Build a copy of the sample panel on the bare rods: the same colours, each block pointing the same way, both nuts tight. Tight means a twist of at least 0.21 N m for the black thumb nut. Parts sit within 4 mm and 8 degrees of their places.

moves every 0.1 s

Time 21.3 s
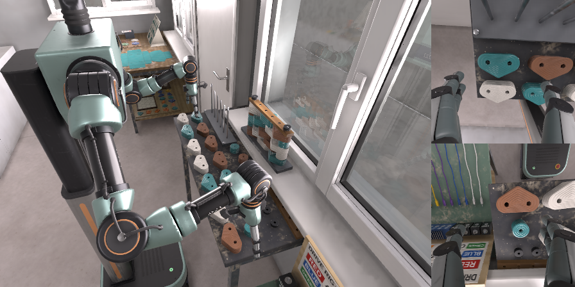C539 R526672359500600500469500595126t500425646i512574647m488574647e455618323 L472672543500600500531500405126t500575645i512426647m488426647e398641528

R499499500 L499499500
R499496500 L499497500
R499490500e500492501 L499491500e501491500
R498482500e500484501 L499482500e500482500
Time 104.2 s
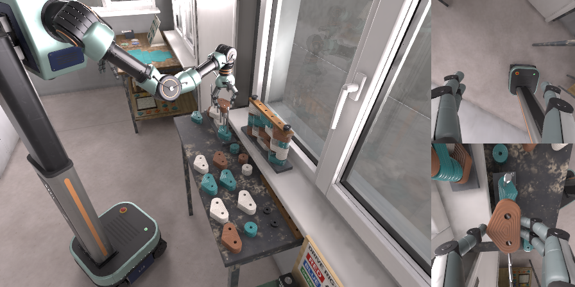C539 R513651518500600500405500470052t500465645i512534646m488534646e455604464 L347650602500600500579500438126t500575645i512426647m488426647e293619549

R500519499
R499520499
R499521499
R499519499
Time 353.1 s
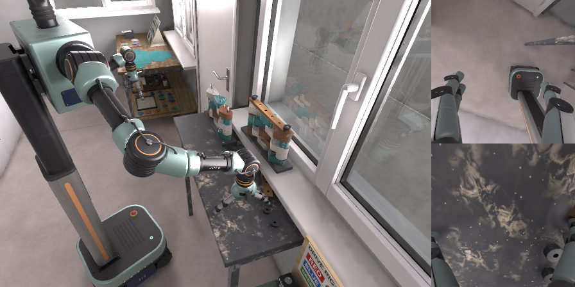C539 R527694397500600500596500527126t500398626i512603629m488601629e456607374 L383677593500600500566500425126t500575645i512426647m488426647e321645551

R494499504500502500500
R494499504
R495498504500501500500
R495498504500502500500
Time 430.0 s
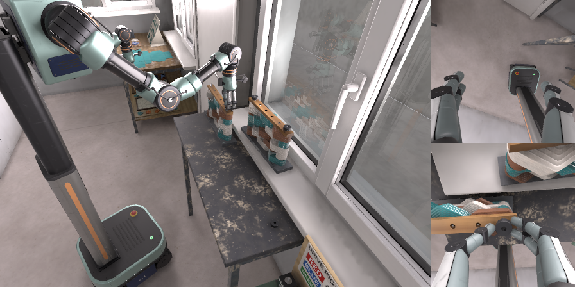C539 R516643500499600500531500405026t500477646i512521647m488521646e455607452 L382651593500600500566500425126t500575645i512426647m488426647e320619551

hold
Rm500501500
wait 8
Rt500506500i500494500m500495500
hold
Rt500506500i500494500m500495500
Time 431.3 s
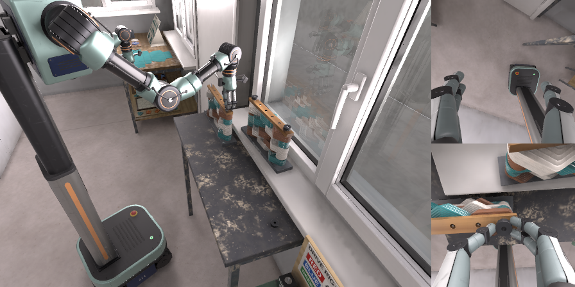C539 R516643500499600500531500405022t500480646i512519647m488519647e455607452 L382651593500600500566500425126t500575645i512426647m488426647e320619551

Rt500501499i500499499m500495500
R499499499t500503499i500498499m500499500
Rt500507498i500495499m500497499
Rt500511497i500492498m500494498
Rt500509497i500493498m500495498
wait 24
R499499499500502500500
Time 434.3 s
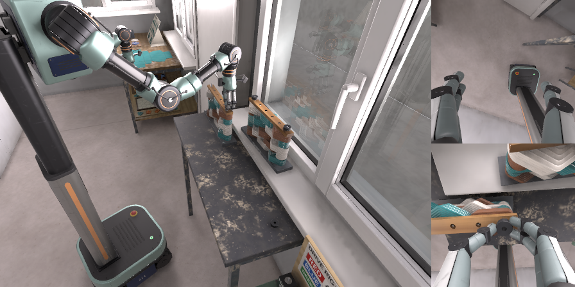C539 R515643500499600500531500405020t500481646i512519647m488518647e455607452 L382651593500600500566500425126t500575645i512426647m488426647e320619551

R499499499500508500500
R499499499500513500500
R499499499500516500500
R499499499500516500500
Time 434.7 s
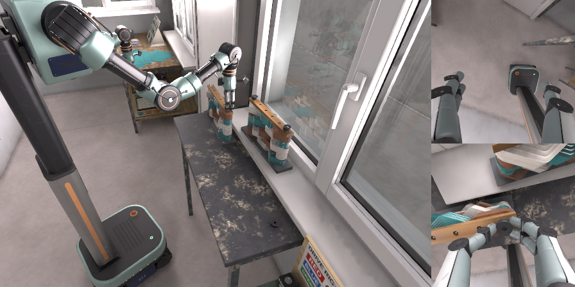C539 R516643500499600500512500401020t500481646i512519647m488518647e455607453 L383651593500600500566500425126t500575645i512426647m488426647e320619551

R499499499500516500500
R499498498500516500500t500509497i500493498
R499498498500516500500m500494498
R499499499500516500500i500492497
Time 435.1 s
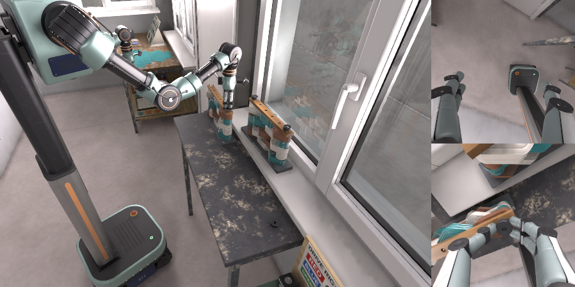C539 R516643500499600500489500401020t500481646i512519647m488518646e455607453 L383651593500600500566500425126t500575645i512426647m488426647e320619551

R499499499500516500500t500510496
R499498499500515500500
R499498499500515500500m500493498
R499499499500514499500t500511496i500492497
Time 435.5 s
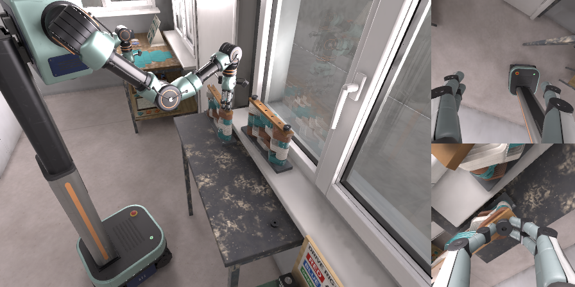C539 R516643500499600500467500406019t500481646i512518647m488518646e456606453 L383651593500600500566500425126t500575645i512426647m488426647e320619551

R498498499500508499500
R498498498
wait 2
R499499499t500507498i500495499m500496499
Rt500502500i500499500m500499500
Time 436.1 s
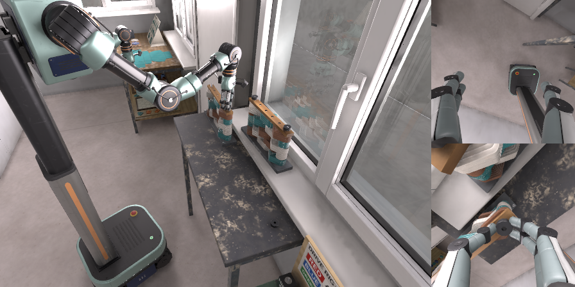C539 R516644500500600500463500407019t500481646i512518647m488518646e455607453 L383651593500600500566500425126t500575645i512426647m488426647e320619551

Rt500499500i500501500m500501500
Rt500498500i500502500m500502500
R499499499t500497500i500503500m500503500
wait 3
Rt500500499
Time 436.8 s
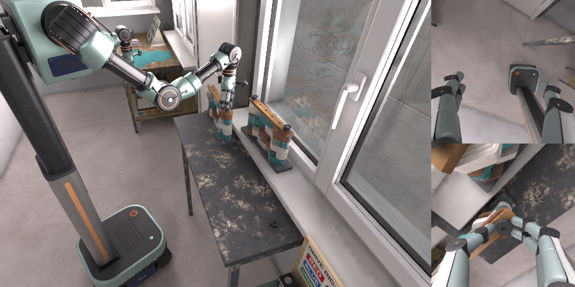C539 R516643500500600500463500407027t500477646i512522647m488521647e455607453 L382651593500600500566500425126t500575645i512426647m488426647e320619551

hold
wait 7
R499499499500496500500
R499499499500485500500
R499499499500474500500
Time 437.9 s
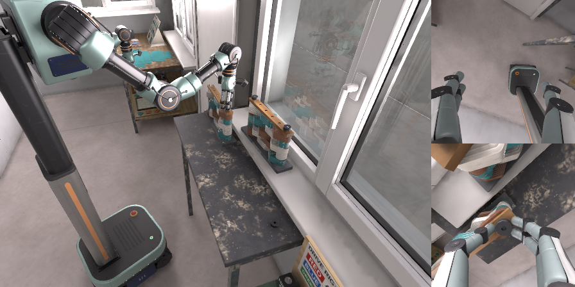C539 R516643500500600500472500404027t500477645i512522647m488521647e455607453 L382651593500600500566500425126t500575645i512426647m488426647e320619551

R499499498501469500500
R499499498501468500500
R500499498500468500500
R500499499500468500500
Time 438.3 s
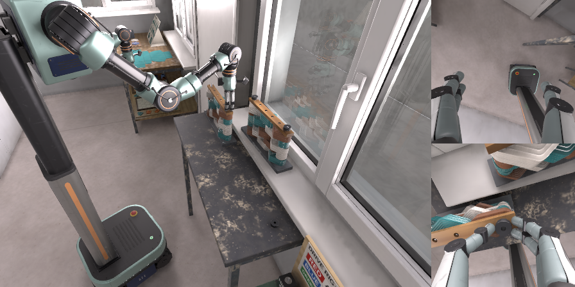C539 R516643500500600500517500401027t500477645i512522647m488521647e455607452 L382651593500600500566500425126t500575645i512426647m488426647e320619551

R499499499500468500500
R499499499500468500500
R499499499500468500500
R499499499501469500500
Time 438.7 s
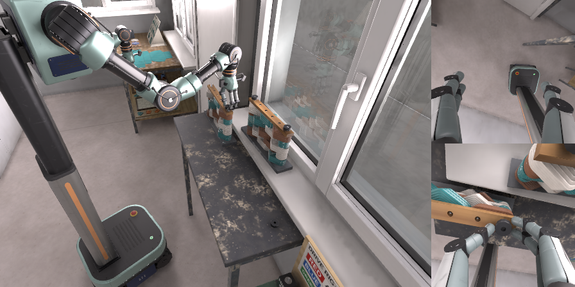C539 R516643499500600500560500420027t500477645i512522647m488521647e455607452 L382651593500600500566500425126t500575645i512426647m488426647e320619551

R499499498501469500500
R499499498500468500500
R499499499500469500500
R500499500500469500500
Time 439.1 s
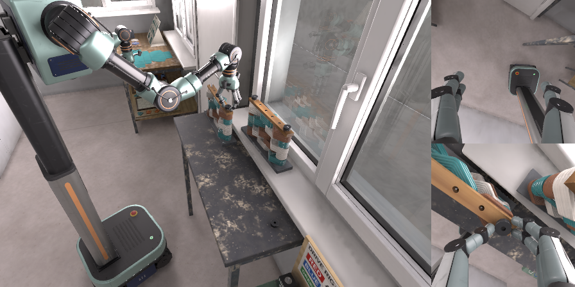C539 R516643499499600500589501455027t500477645i512522647m488521647e455607452 L382651593500600500566500425126t500575645i512426647m488426647e320619551

R500499499500468500500
R499499499500468500500
R499499499500468500500
R499499499500468500500
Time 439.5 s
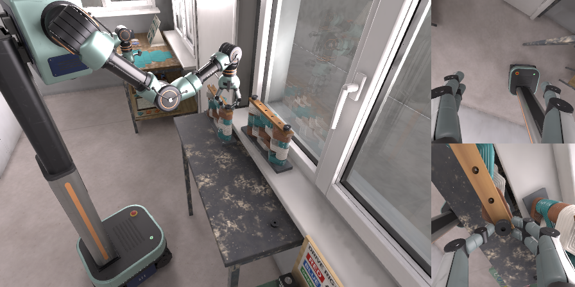C539 R516643499499600500600501500027t500477645i512522647m488521647e456607452 L382651593500600500566500425126t500575645i512426647m488426647e320619551

R499499499501469500500
R499499499501468500500
R499499498500468500500
R499499498500469500500
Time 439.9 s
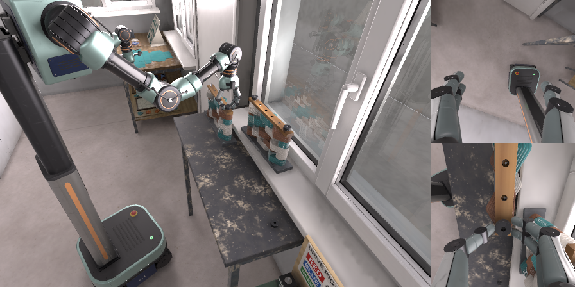C539 R516643499499600500589501545027t500477645i512522647m488521647e456607452 L382651593500600500566500425126t500575645i512426647m488426647e320619551

R499499499500469500500
R499499499500468500500
R499499500500468500500
R499499500500468500500
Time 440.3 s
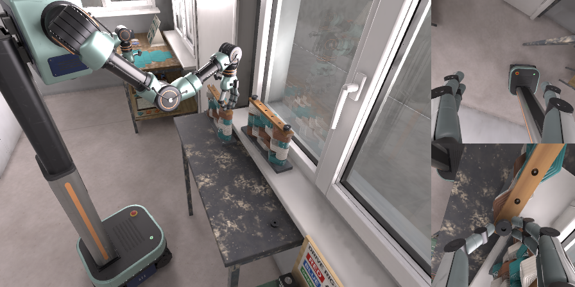C539 R516643499499600500560501580027t500477645i512522647m488521647e456607452 L382651593500600500566500425126t500575645i512426647m488426647e320619551

R499499499500472500500
R500499499500484500500
hold
hold
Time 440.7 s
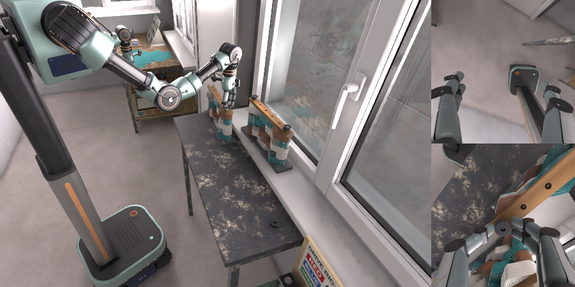C539 R516643499499600499537501593027t500477645i512522647m488521647e456606452 L383651593500600500566500425126t500575645i512426647m488426647e320619551

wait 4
Rt500505500i500494500m500494500
hold
Rt500499500i500494500m500494500
R499499499t500499500i500493500m500499500
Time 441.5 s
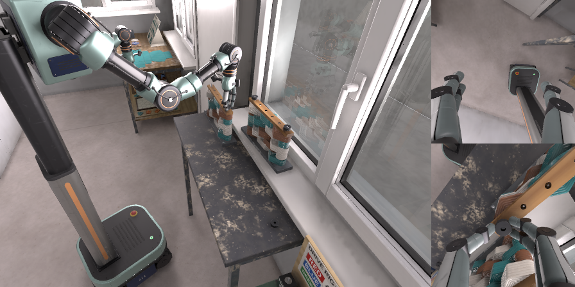C539 R516643499499600499538501593022t500478646i512517648m488517647e456606452 L382651593500600500566500425126t500575645i512426647m488426647e320619551

Rt500505499i500496499m500497499
Rt500510497i500494497m500494497
hold
hold
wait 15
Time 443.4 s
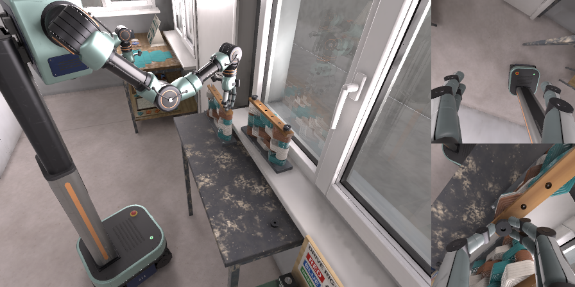C539 R516643499499600499538501593020t500480645i512517647m488517646e456606452 L383651593500600500566500425126t500575645i512426647m488426647e320619551

R499499499500505500500
R499499499500520500500
R499499499500533500500
R499499499500540500500
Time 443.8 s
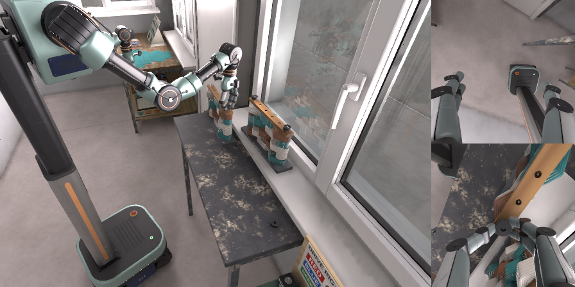C539 R516644499499600499565501576020t500480645i512517647m488517646e456606452 L383651593500600500566500425126t500575645i512426647m488426647e320619551

R499498499500542500500
R499498499500541500500
R499499499500541499500
R499499499500541499500
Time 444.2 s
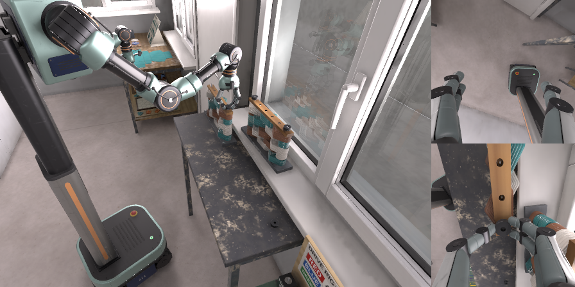C539 R516644499499600500597501525020t500480645i512517647m488517646e456607452 L383651593500600500566500425126t500575645i512426647m488426647e320619551

R499499499500541500500
R499499499500541500500
R499499499500541500500
R499499499500541500500
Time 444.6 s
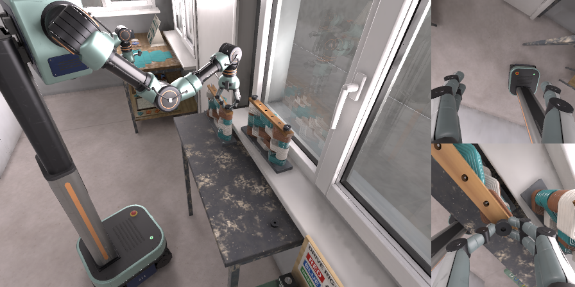C539 R516644499499600500594501466020t500480645i512517647m488517646e455607452 L383651593500600500566500425126t500575645i512426647m488426647e320619551

R499498499500541500500
R499498499500541500500
R499499499500541499500
R499499499500541499500
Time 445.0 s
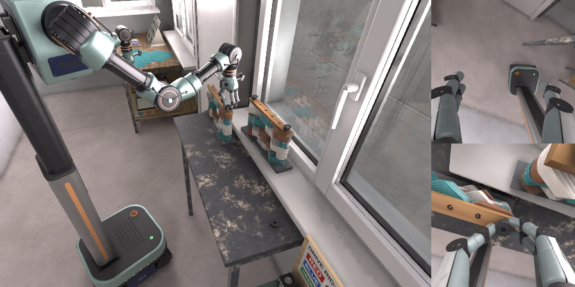C539 R516644499500600500565501424020t500480645i512516647m488517646e455607452 L383651593500600500566500425126t500575645i512426647m488426647e320619551

R499498499500542500500
R499499499500542500500
R499499499500541500500
R499498499500541500500
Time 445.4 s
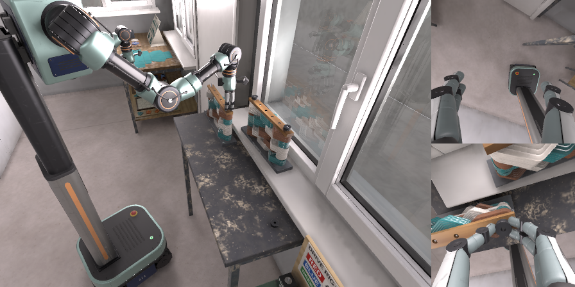C539 R516644500500600500503500400020t500480645i512517647m488517646e455607452 L383651593500600500566500425126t500575645i512426647m488426647e320619551

R499498499500541500500
R499499499500536500500
R499499499500521500500
hold
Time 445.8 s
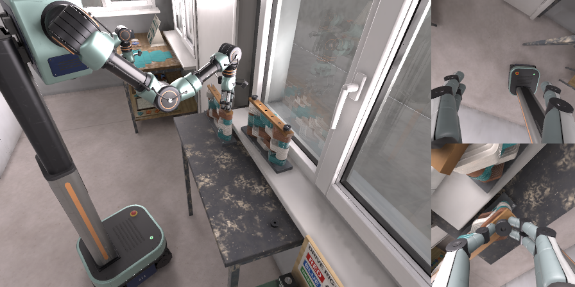C539 R516644500500600500463500407020t500480645i512517647m488517646e455607452 L383651593500600500566500425126t500575645i512426647m488426647e320619551

hold
Rt500507498i500495498
Rt500503499i500498499m500498499
Rt500499500i500501500m500501500
Rt500498500i500502500m500502500
Rt500497500i500503500m500503500
Ri500502500m500502500
Rt500499500
Rt500501500i500502500m500502500
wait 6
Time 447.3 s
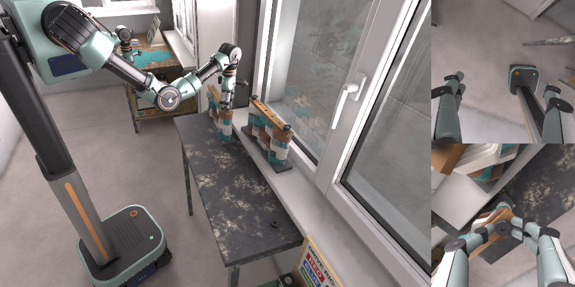C539 R516644500500600500463500407027t500477645i512521647m488522647e455607452 L382651593500600500566500425126t500575645i512426647m488426647e320619551

R499499499500496500500
R499499499500485500500
R499499499500474500500
R499499499500469500500
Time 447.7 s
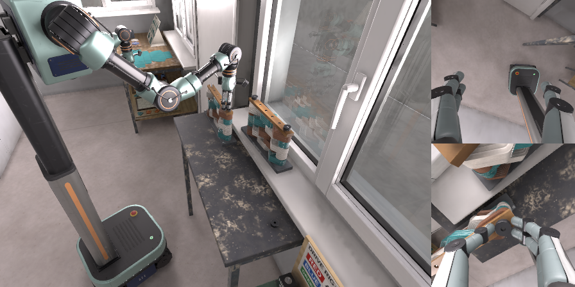C539 R516644500500600500476500403027t500477645i512521647m488522647e455607452 L383651593500600500566500425126t500575645i512426647m488426647e320619551

R499499499501468500500
R499499499501469500500
R500499498500468500500
R500499499500468500500
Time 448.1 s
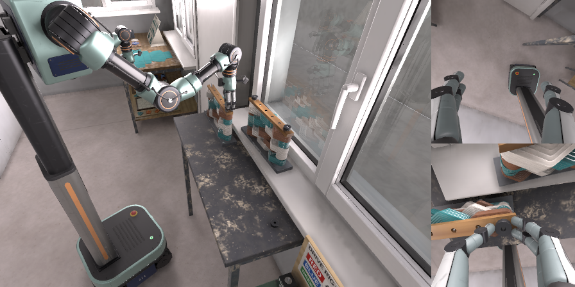C539 R516644499500600501528501404027t500477646i512522647m488522647e455607452 L382651593500600500566500425126t500575645i512426647m488426647e320619551

R499499499500468500500
R499499499500468500500
R499499499500468500500
R499499499500469500500
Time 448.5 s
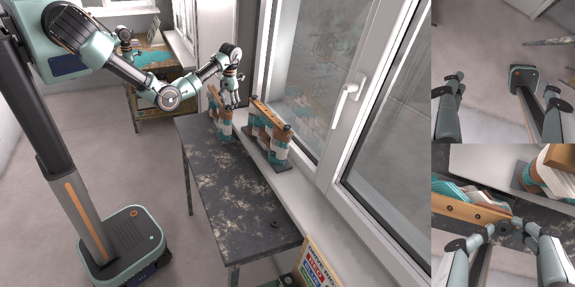C539 R516644499499600500568501427027t500477646i512522647m488522647e456607452 L382651593500600500566500425126t500575645i512426647m488426647e320619551

R499499499501468500500
R499499499501469500500
R499499498500468500500
R499499498500468500500
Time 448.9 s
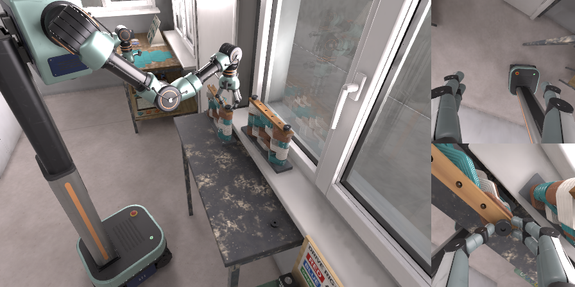C539 R516644499499600501592501460027t500477646i512522647m488522647e456607452 L382651593500600500566500425126t500575645i512426647m488426647e320619551

R500499499500468500500
R500499499500468500500
R500499499500468500500
R499499499500468500500
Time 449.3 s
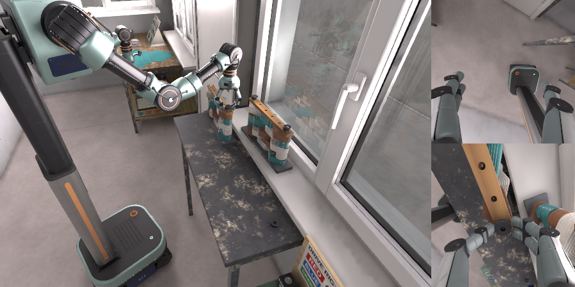C539 R516644499499600500599501511027t500477646i512522647m488522647e456606452 L382651593500600500566500425126t500575645i512426647m488426647e320619551

R499499500501468500500
R499499499501468500500
R500499499500469500500
R499499499500469500500
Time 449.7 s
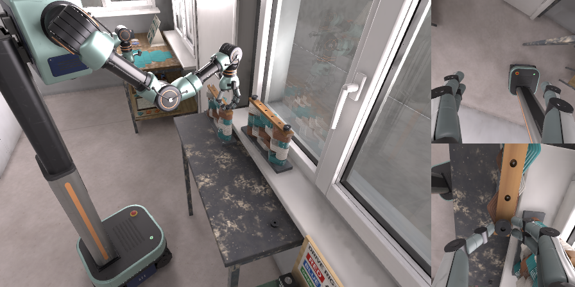C539 R516644499499600500584501555027t500477646i512522647m488522647e456606452 L382651593500600500566500425126t500575645i512426647m488426647e320619551

R499499499500468500500
R499499499500468500500
R499499499500469500500
R499499499500472500500
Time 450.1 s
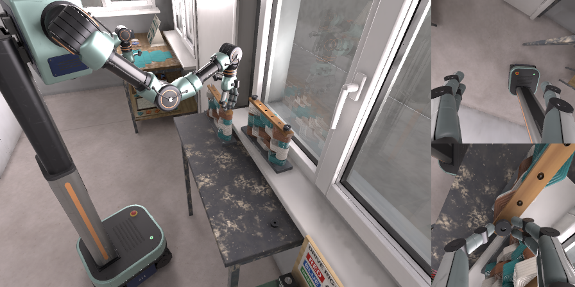C539 R516644499499600499555501583027t500477646i512522647m488522647e456606452 L382651593500600500566500425126t500575645i512426647m488426647e320619551

R500499499500483500500
hold
hold
hold
hold
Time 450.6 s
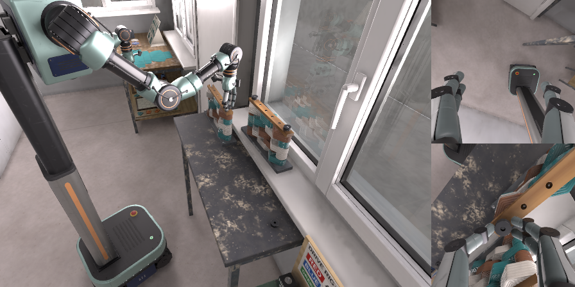C539 R516644499499600499537501593027t500477646i512522647m488522647e456606453 L382651593500600500566500425126t500575645i512426647m488426647e320619551

hold
R498499499
hold
R499499499
hold
Rt500505500i500494500m500495500
hold
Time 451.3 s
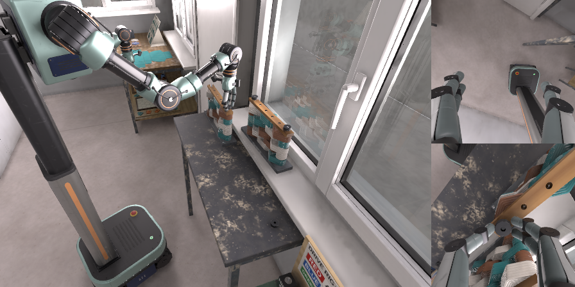C539 R516644499499600499537501593025t500478646i512520647m488521647e456606453 L382651593500600500566500425126t500575645i512426647m488426647e320619551

Rt500501500i500494500m500495500
Rt500499500i500499500m500495500
Rt500504498i500497498m500498499
Rt500509497i500494497m500496498
Rt500511497i500493498m500495498
Rt500509497i500494498m500496498
hold
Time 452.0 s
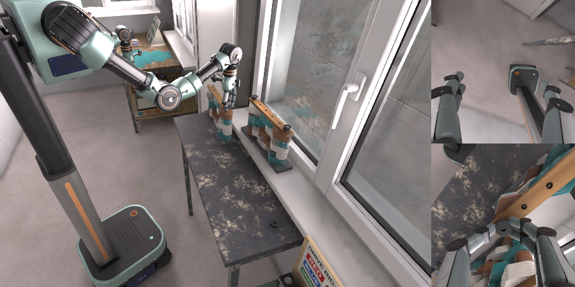C539 R516644499499600499537501593020t500480645i512517647m488517646e456606453 L382651593500600500566500425126t500575645i512426647m488426647e320619551

hold
Rm500495499
hold
hold
Rt500509497
Ri500493498
hold
Rm500494498
hold
Rt500510497
hold
Ri500492498
hold
hold
Ri500492497
Rt500511496m500493498
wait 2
R499499499500505500500
R499499499500520500500
R499499499500534500500
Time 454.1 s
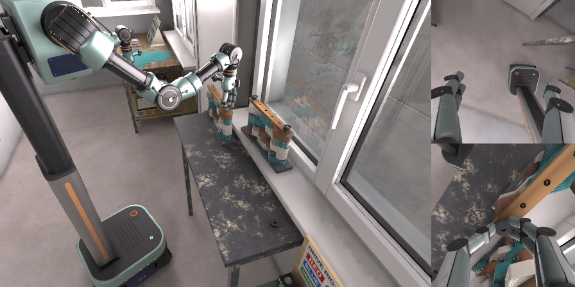C539 R516644499499600499548501588019t500480646i512517647m488517646e456606453 L383651593500600500566500425126t500575645i512426647m488426647e320619551

R499499499500540500500
R499499499500541499500
R499499500500541499500
R499499500500541500500
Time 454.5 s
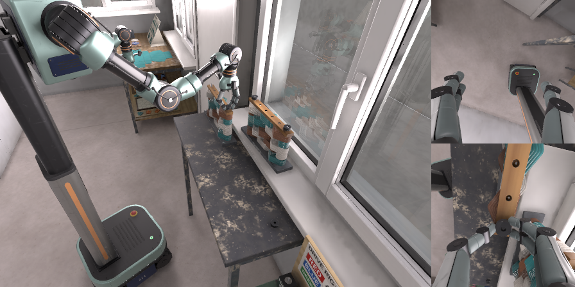C539 R516644499499600499589501546019t500480646i512517647m488517646e455607452 L382651593500600500566500425126t500575645i512426647m488426647e320619551

R499499499500541500500
R499499499500541500500
R499499499500541500500
R499499499500541500500
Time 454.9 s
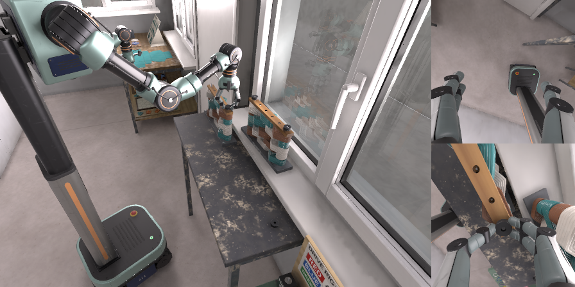C539 R516644499499600500599501488019t500480646i512517647m488517646e456607452 L382651593500600500566500425126t500575645i512426647m488426647e320619551

R499499499500541500500
R499499499500541500500
R499499500500540500500
R499499500500541500500
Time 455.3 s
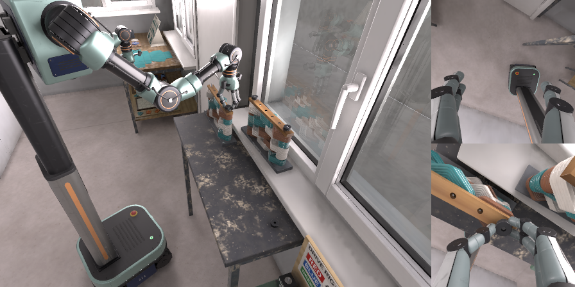C539 R516644499499600501576501435019t500480645i512517647m488517647e455607452 L383651593500600500566500425126t500575645i512426647m488426647e320619551

R499499499500542500500
R499499499500541500500
R499499499500540500500
R499499499499542500500
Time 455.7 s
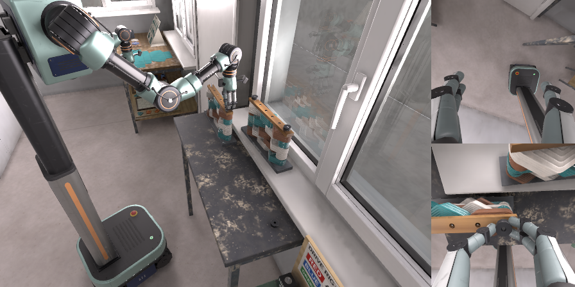C539 R516644500499600501526501403019t500481645i512517647m488517647e455607452 L383651593500600500566500425126t500575645i512426647m488426647e320619551

R499499499499542500500
R499499499500540500500
R499498499500536499500
R499498499500522499500
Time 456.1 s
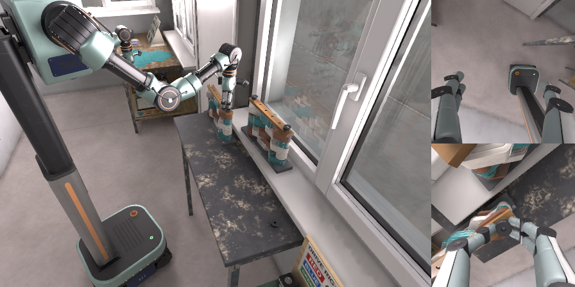C539 R516644500500600500469500405019t500480645i512517647m488517647e455607452 L383651593500600500566500425126t500575645i512426647m488426647e320619551

R499499499500507500500
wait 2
Rt500507498i500495498m500495498
Rt500502500i500499500m500499500
Rt500499500i500501500m500501500
Rt500498500i500502500m500502500
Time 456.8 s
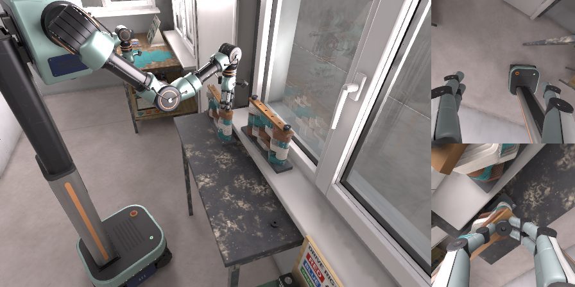C539 R516644500500600500463500407023t500479646i512519647m488518647e455607452 L382651593500600500566500425126t500575645i512426647m488426647e320619551

Rt500497500i500503500m500503500
hold
Rt500499500
Ri500501500m500502500
Rm500501500
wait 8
R499499499500496500500
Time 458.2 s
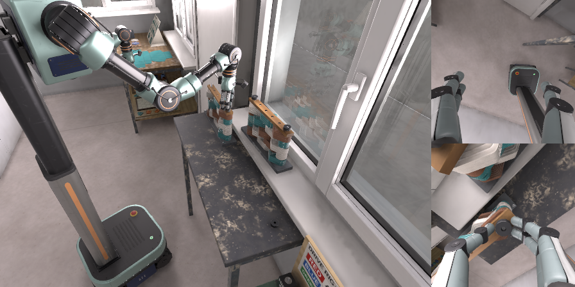C539 R516644500500600500463500407027t500477646i512521647m488521647e455607452 L382651593500600500566500425126t500575645i512426647m488426647e320619551

R499499499500485500500
R499499499500474500500
R499499499500469500500
R499499499500468500500
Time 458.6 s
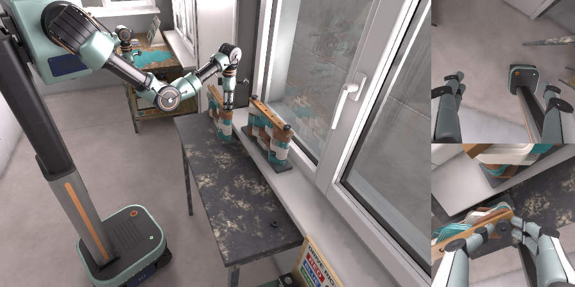C539 R516644500500600500499500400027t500477646i512521647m488521647e455607452 L382651593500600500566500425126t500575645i512426647m488426647e320619551

R500499499501468500500
R500499499501468500500
R499499498500468500500
R499499498500469500500
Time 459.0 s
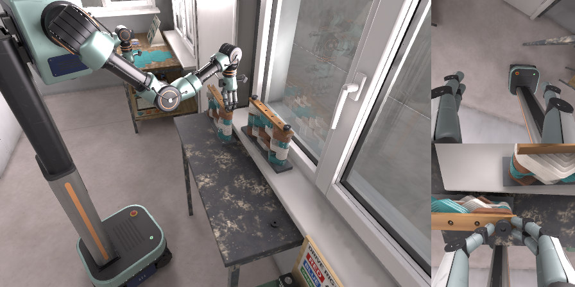C539 R516644499500600500540501408027t500477646i512521647m488521647e455607452 L383651593500600500566500425126t500575645i512426647m488426647e320619551

R499499499500469500500
R499499499500468500500
R499499499500468500500
R499499499501468500500
